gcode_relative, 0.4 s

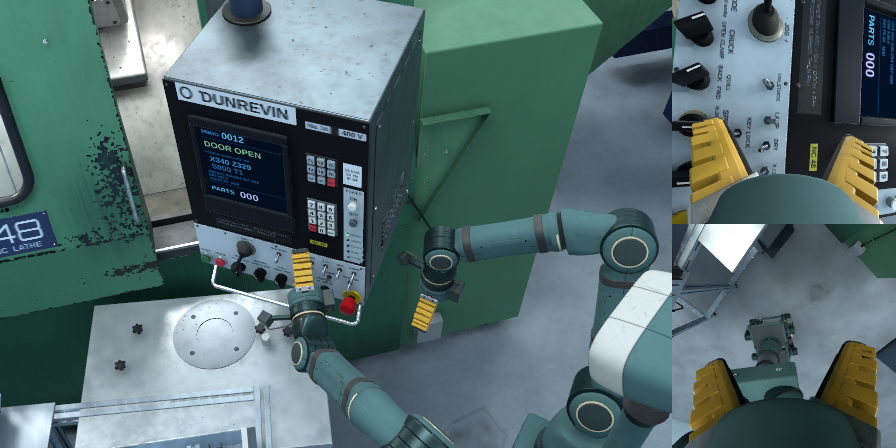R 435 -179 1236, 0 0 -100, 0 -100 0, 87. L 685 -55 1361, 62 -77 17, -11 13 99, 87. Camera 129 736 2546, 34 -58 -74, -87 -50 -1

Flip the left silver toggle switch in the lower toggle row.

T2 G91 G1 X-1.0 Y3.9 Z12.3 A0.0 B0.0 C0.0 S87.0
